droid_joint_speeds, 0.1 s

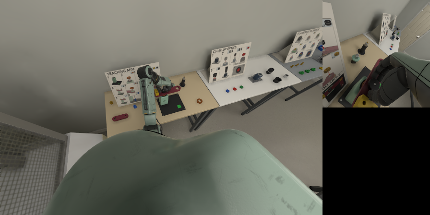R joints 27 25 103 -39 -111 55, 517 -350 176, 0 0 -100, -20 -98 0, 34, tips 20 30 149, 31 83 150, 8 84 150, -13 49 70. Torso joints 726. Base. Head -34 60. Camera 85 -37 830, 41 -28 -87, -56 -83 0

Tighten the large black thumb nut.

[0.02, -0.04, 0.07, 0.06, 0.07, -0.14, 0.69, 0.000, 0.000, 0.000, -0.010, -0.007, 0.000, 0.000, 0.000, 0.000, 0.000, -0.008, 0.046, 0.000, 0.000, 0.000, 0.00, 0.00, 0.00]
